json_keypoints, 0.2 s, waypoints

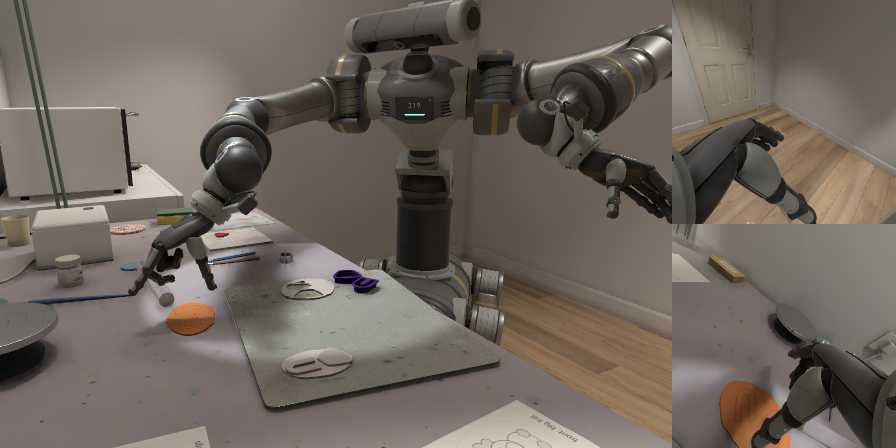R 884 -249 55, 10 0 -99, 69 -72 7, 73, tips 13 -11 103, 20 102 98, 4 48 87, -9 34 56, -18 33 50. L 707 396 176, 64 27 -72, 38 -93 -1, 81, tips 13 10 103, 18 -89 104, 3 -90 105, -11 -90 102, -24 -88 86. Camera 1479 191 325, -92 -30 -24, -30 95 0
{"right": {"points": [872.3, -249.5, 174.7, 852.2, -215.7, 52.1, 916.3, -283.1, 58.5], "thumb": [12.8, -10.9, 103.1], "index": [20.1, 102.0, 98.0], "middle": [4.3, 47.8, 86.5], "ring": [-8.6, 33.6, 55.5], "little": [-17.9, 32.6, 50.3]}, "left": {"points": [629.2, 363.9, 261.9, 725.4, 349.2, 175.6, 687.6, 442.4, 176.2], "thumb": [12.6, 10.3, 103.3], "index": [17.7, -89.0, 104.3], "middle": [3.3, -89.5, 105.3], "ring": [-10.6, -90.1, 102.1], "little": [-23.6, -87.9, 85.7]}}

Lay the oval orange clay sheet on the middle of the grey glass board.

{"right": {"points": [872.3, -250.6, 174.6, 851.0, -214.5, 52.2, 917.4, -284.3, 58.2], "thumb": [12.7, -11.5, 103.2], "index": [21.0, 106.2, 95.1], "middle": [4.3, 49.8, 91.5], "ring": [-8.7, 33.7, 56.0], "little": [-18.1, 32.2, 50.9]}, "left": {"points": [628.5, 364.0, 260.4, 725.3, 349.4, 174.8, 687.6, 442.6, 175.3]}}
